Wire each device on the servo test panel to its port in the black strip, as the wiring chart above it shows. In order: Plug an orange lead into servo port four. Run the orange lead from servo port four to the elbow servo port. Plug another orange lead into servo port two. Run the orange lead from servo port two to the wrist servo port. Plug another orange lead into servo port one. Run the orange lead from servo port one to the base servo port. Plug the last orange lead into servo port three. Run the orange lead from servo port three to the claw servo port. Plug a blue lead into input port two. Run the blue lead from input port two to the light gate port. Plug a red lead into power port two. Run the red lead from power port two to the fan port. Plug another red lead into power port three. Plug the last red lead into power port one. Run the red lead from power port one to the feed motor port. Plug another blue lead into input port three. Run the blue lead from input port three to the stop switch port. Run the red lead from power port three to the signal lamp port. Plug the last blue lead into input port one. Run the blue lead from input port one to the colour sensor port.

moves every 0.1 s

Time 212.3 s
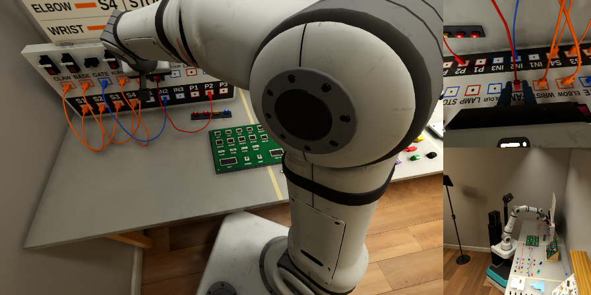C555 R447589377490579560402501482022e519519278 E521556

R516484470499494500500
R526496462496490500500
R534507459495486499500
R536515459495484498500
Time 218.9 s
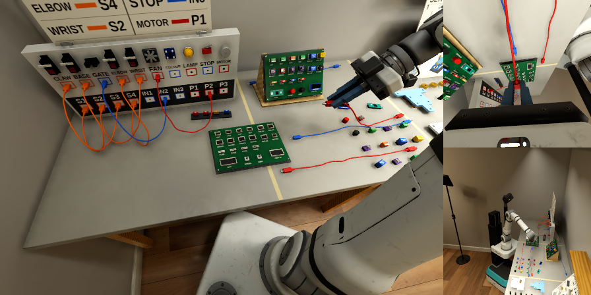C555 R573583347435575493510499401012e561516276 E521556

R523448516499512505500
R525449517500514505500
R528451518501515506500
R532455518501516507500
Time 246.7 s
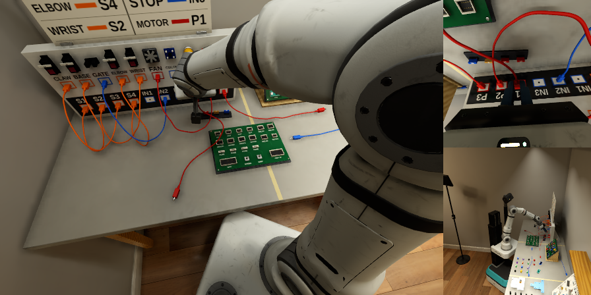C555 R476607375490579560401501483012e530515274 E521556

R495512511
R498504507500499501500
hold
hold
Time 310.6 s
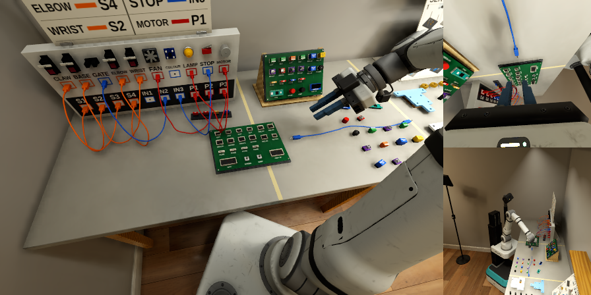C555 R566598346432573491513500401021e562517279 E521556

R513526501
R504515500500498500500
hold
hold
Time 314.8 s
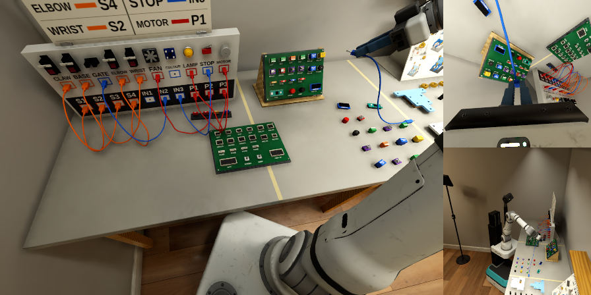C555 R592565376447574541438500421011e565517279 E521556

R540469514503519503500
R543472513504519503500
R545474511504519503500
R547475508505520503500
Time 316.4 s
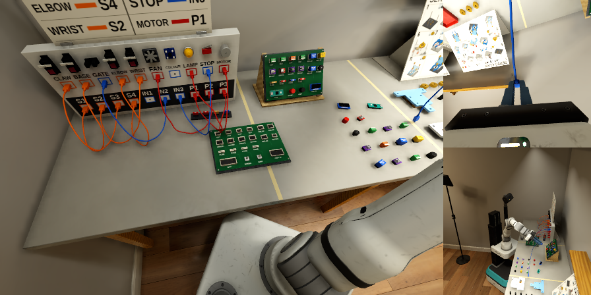C555 R667522387511548587401500512011e590528285 E521556

R507493500
hold
hold
hold
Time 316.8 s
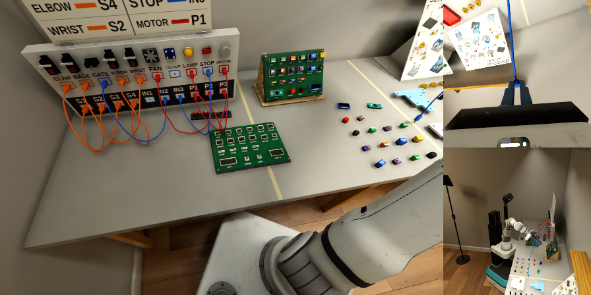C555 R667521387512548587401500513011e591529285 E521556

hold
R488483497500498500500
R477468494499496500500
R470461492499495500500
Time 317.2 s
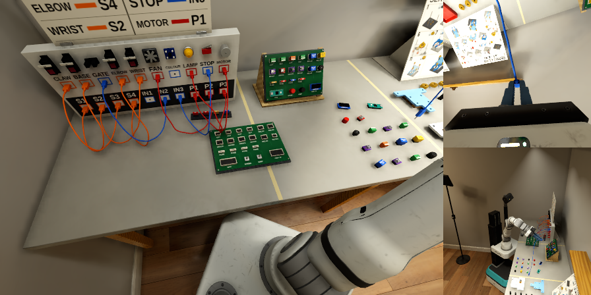C555 R661513385509548587400501510011e590528285 E521556

R471469492499495501500
R470476493499494501500
R466480491499493500500
R459488489498492500500
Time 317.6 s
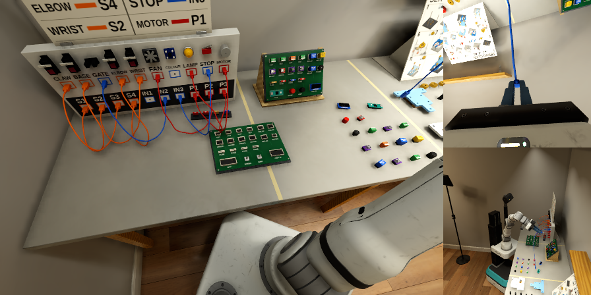C555 R648503382501549587400500501011e587527284 E521556

R452494486498490500500
R446497485498489500500
R446499485498489500500
R444501485497489500500
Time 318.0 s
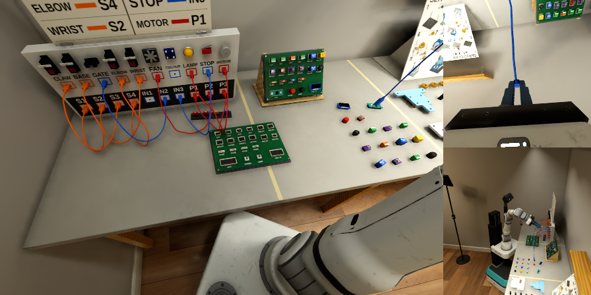C555 R627503376488551585401500486011e573518275 E521556

R444501484497489500500
R444500484497489500500
R444500484498489499500
R443500483498489499500
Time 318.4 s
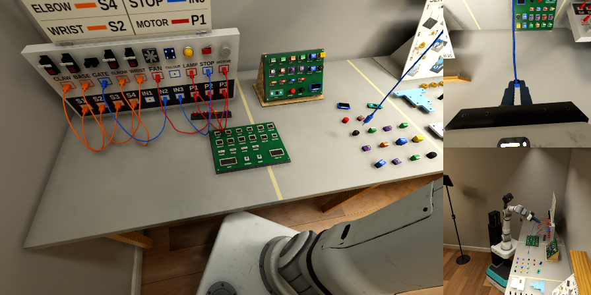C555 R606503370478554581404500473011e559513266 E521556

R444500483498489500500
R445501483497489500500
R444501484497489499500
R443500483498489499500
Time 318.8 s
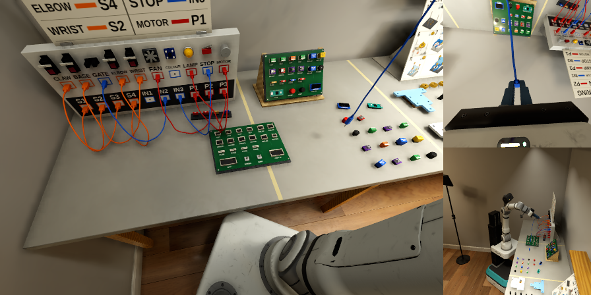C555 R580503363465557574409501457011e549512256 E521556

R444500483498489499500
R445500483498489500500
R445500483498489499500
R444500482498489499500
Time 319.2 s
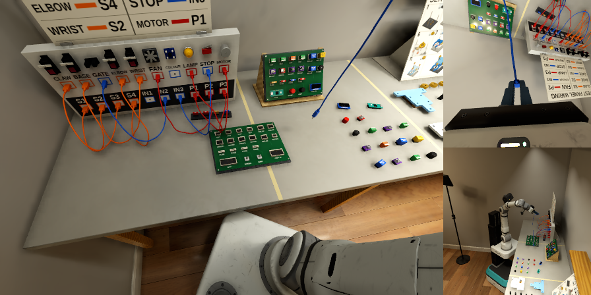C555 R558503356455559567417501444011e542512247 E521556

R444500482498489499500
R445501482498488499500
R446500482498489499500
R445500482498489499500
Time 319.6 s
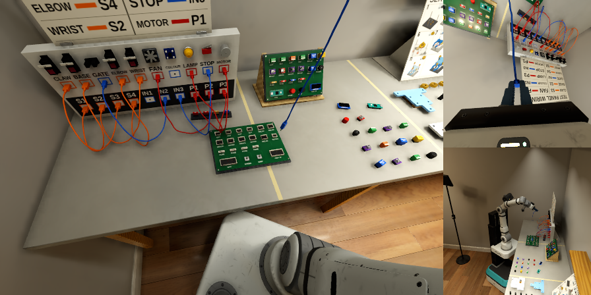C555 R538504349448562559425500433011e540513238 E521556

R445500482498489499500
R445500483499489499500
R446500483499489499500
R445500482499489499500
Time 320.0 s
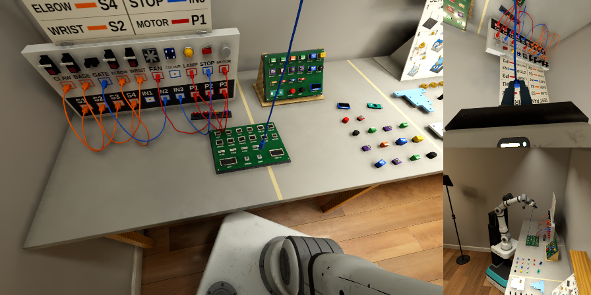C555 R512504341440564548438501422011e544513233 E521556

R445500482498489499500
R445500482498489499500
R446500482499488499500
R446500482499488499500
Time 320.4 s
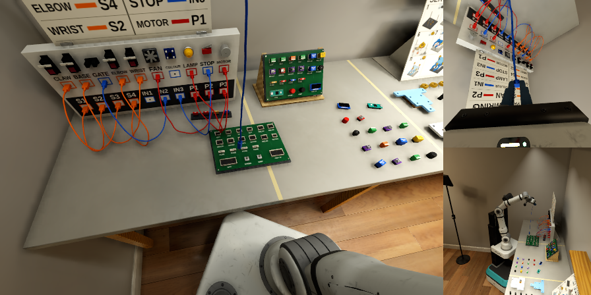C555 R490505333435567537451500413011e550513234 E521556

R445500482499489499500
R445500482499489499500
R445500482499489499500
R445500482499489499500
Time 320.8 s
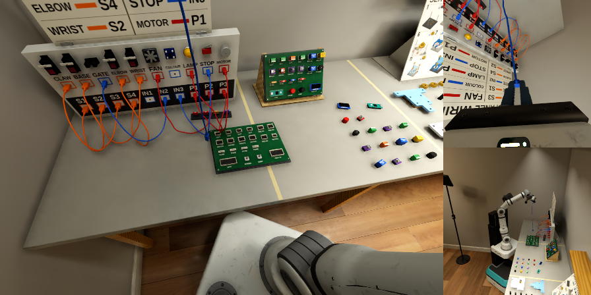C555 R468505325432569526465500406011e552512242 E521556

R444500482499489499500
R445500481499489499500
R445500482499489499500
R445501482499489499500
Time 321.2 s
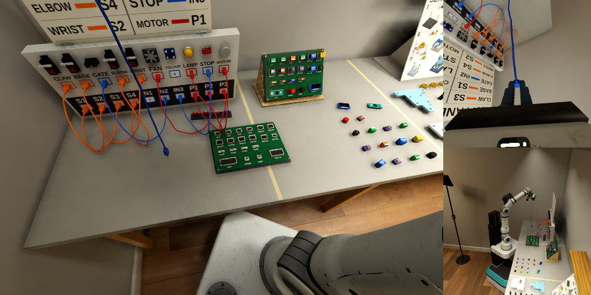C555 R448505318431570516477500403011e545511252 E521556

R445501482499489499500
R446500481500489499500
R446501481500489498500
R446502482500489498500
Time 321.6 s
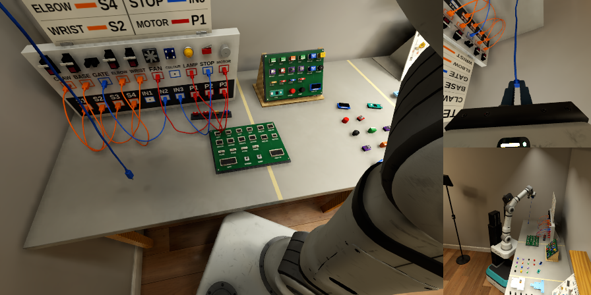C555 R424505309432573504494500400011e531513262 E521556

R447502482499489499500
R450502482499489499500
R453504483500490499500
R459511486500492499500
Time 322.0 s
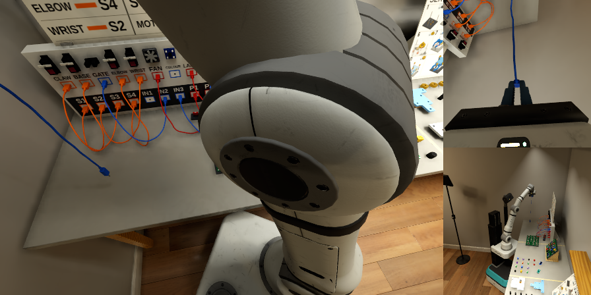C555 R404507302434574494509500400011e510520271 E521556

R467517488500493499500
R473524489500494499500
R475529490500495499500
R477534492500496499500
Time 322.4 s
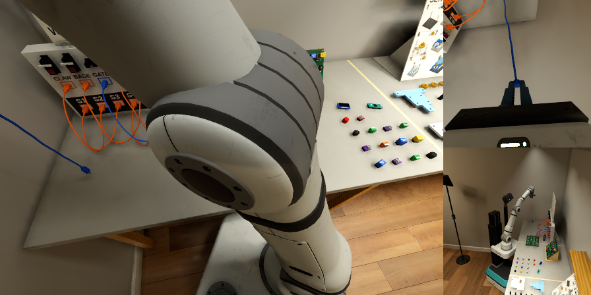C555 R393516298435576489516500401011e501524273 E521556

R481535497
R495526508500507499500
R510514520500516499500
R519506525500520499500
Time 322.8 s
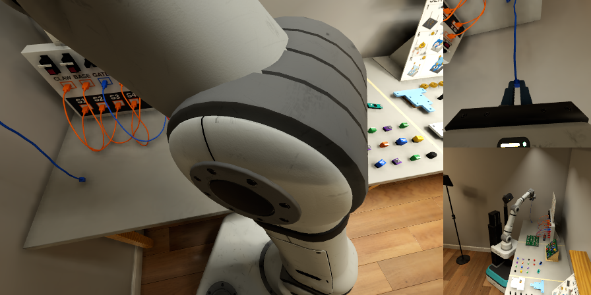C555 R391527302436576497504499400011e505522270 E521556

R517505523500519498500
R510504514500512498500
R504501505501505499500
hold
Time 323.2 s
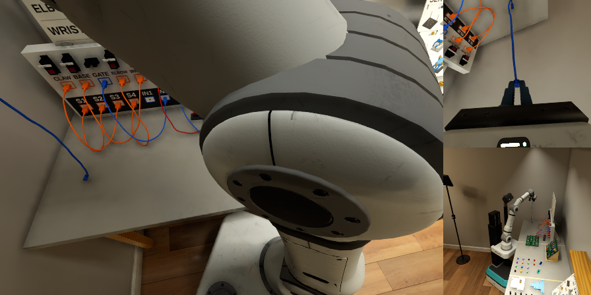C555 R395528307437578506490499401011e510519268 E521556

hold
hold
R506502508500508500500
R512504515499516499500
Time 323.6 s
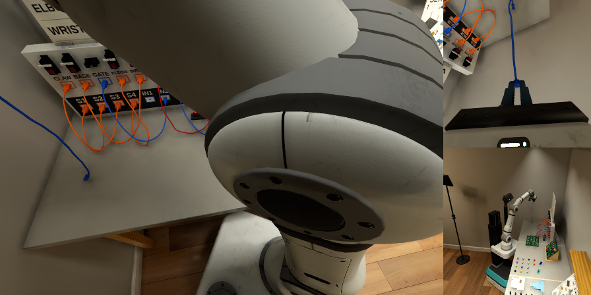C555 R396529308438578509486500401011e511519268 E521556

R516504518499521499500
R515504518500521498500
R514505517500521498500
R514505516499521498500
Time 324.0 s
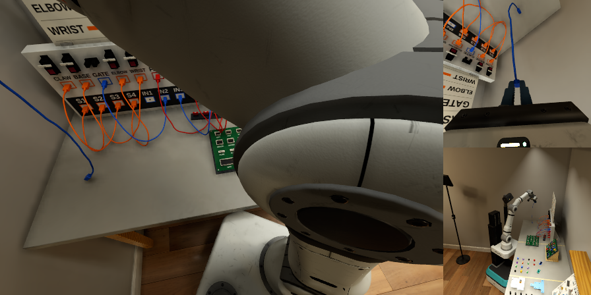C555 R403531316446579527455499411011e514517266 E521556

R514504515499520498500
R513504514499520498500
R513504514499521499500
R513505514499521499500
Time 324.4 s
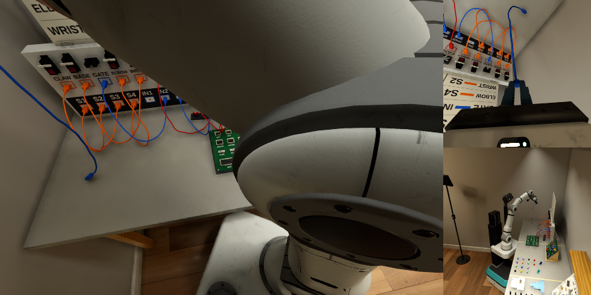C555 R408533322457581540431499428011e514517265 E521556

R513504514499520499500
R513504514499520498500
R513505513498521499500
R513506513498521499500
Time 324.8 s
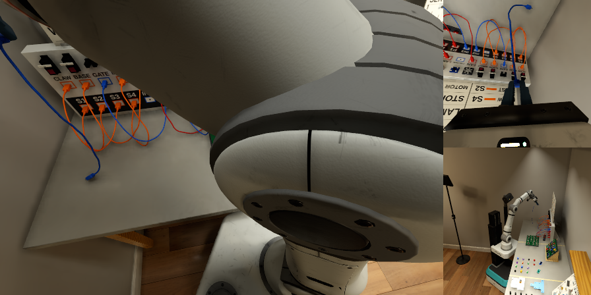C555 R413535327472583549413499451011e511518266 E521556

R514506514498520499500
R515507514498520499500
R516510515498520499500
R516511515499521499500
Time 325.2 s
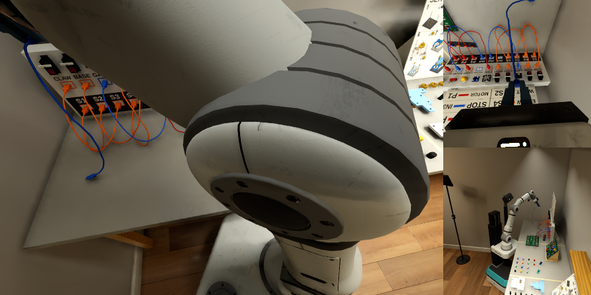C555 R419538333485584552403499474011e508520268 E521556

R517514516499521499500
R519518517498520500500
R523525520498519500500
R527531522499517500500
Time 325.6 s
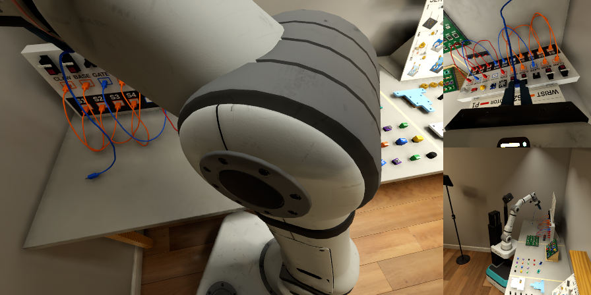C555 R428547341503585552400500506011e507521271 E521556

R527540522499512500500
R527545521
R525549519500499500500
R522550518502494499500
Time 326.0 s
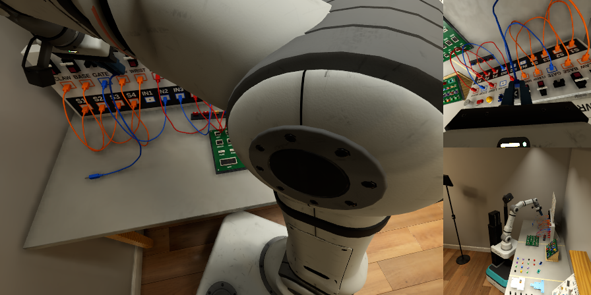C555 R439566349506585552401500511011e514518271 E521556

R519552517503491499500
R516553518503490500500
R512553519505490500500
R505553520507489500500
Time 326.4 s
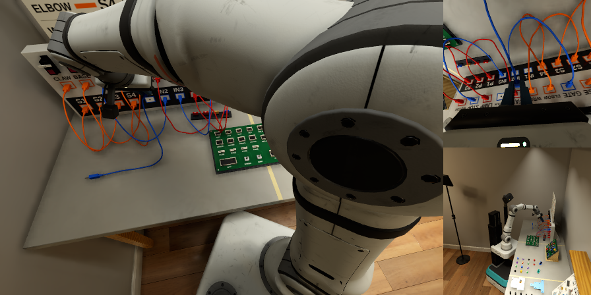C555 R445588357499582557400500498011e519517271 E521556

R495553522509488500500
R486550523509488501500
R481540522508491501500
R480528519505494501500
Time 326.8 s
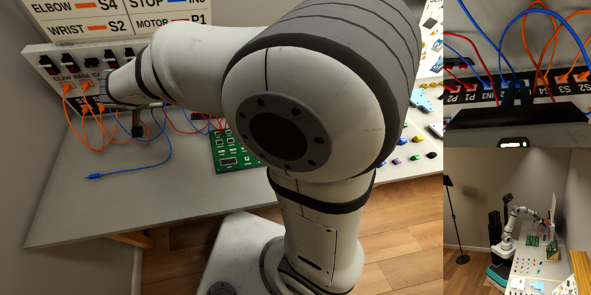C555 R440607366489575565401501483011e513520277 E521556

R483516514503497501500
R488508511
R493503505
hold
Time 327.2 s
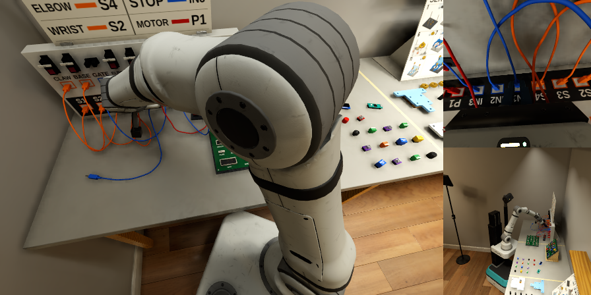C555 R435610369488574566402500482011e508523281 E521556

hold
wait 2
R500500502
R499501503
R499502505500500499500
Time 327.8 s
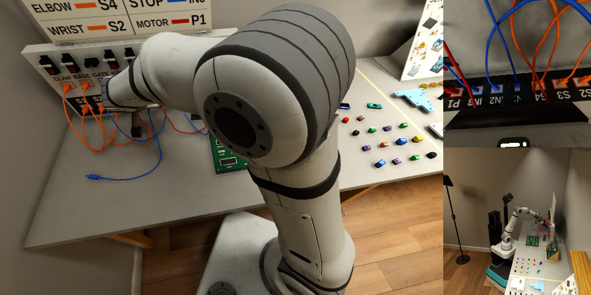C555 R435610370488574566402500482011e508523281 E521556

R499502505
R499501506
R499500506
R499500506
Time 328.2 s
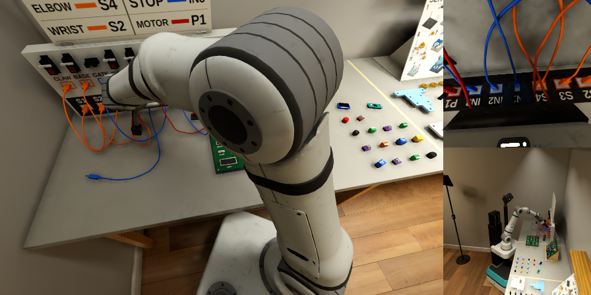C555 R435611372489574566402501482011e507524283 E521556

R498500506
R498500507
R497500508
R497500508
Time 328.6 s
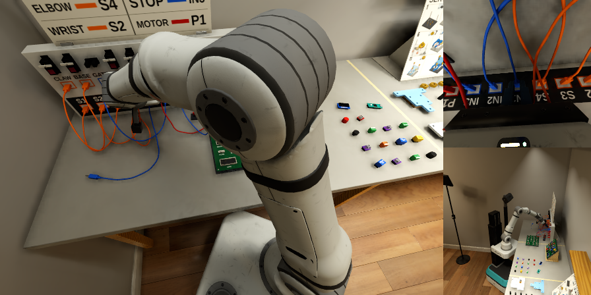C555 R434611374489574566402501482011e506525284 E521556

R497500509
R497500511
R497500511
R500500501500500500500
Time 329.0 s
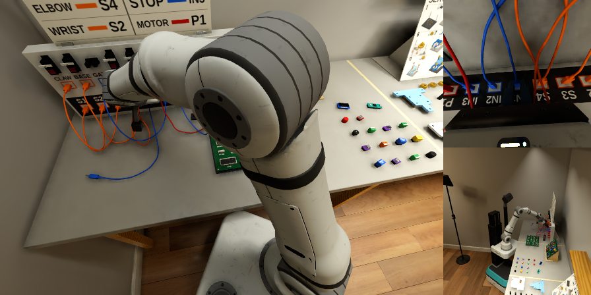C555 R434611376489575566402502482011e505526285 E521556

R499500501
hold
R499500501500500501500
hold
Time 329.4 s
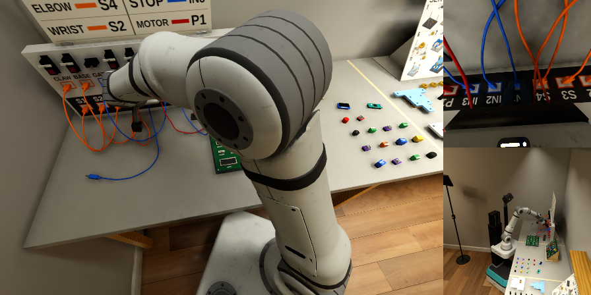C555 R434611375489574566402501482011e506525284 E521556

hold
R500500500500500500500
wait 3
R500500500500500500510
hold
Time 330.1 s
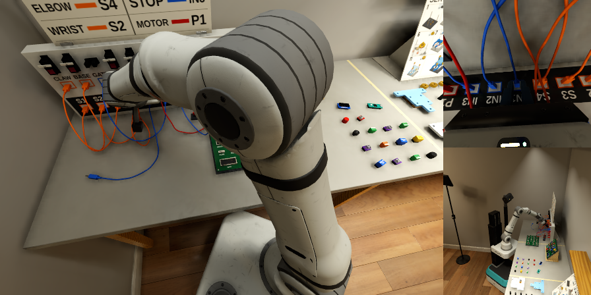C555 R434611375488574566402501481019e506525284 E521556

hold
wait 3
R501491492
R502481481500499501500
R503471467500495501500
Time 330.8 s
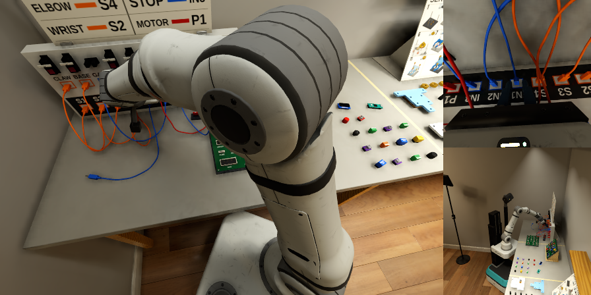C555 R435607371488574566402501481021e508523281 E521556

R504468457499490500500
R503469450499486499500
R503472447499484500500
R502475446498482500500
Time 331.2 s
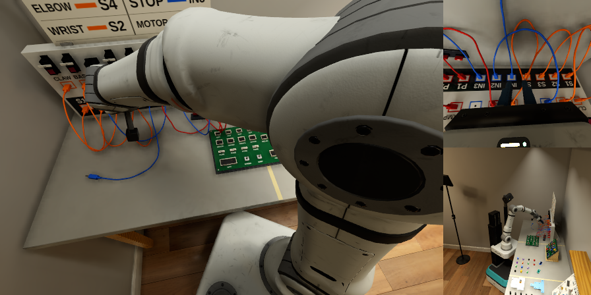C555 R436596355478574563406501467021e521516268 E521556

R503476446498480499500
R502478447498479499500
R501480447498479499500
R499482448498479499500
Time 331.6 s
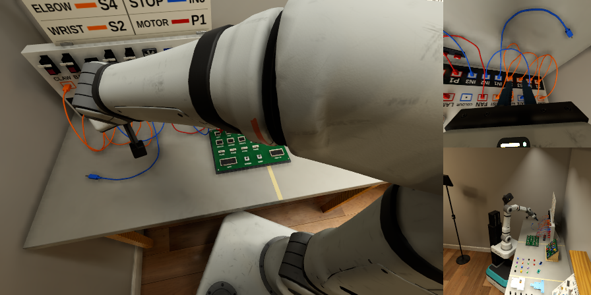C555 R437586331461576552420500439021e537512257 E521556

R496484450498479499500
R492487454497479498500
R488492458497479498500
R479503467498479497500
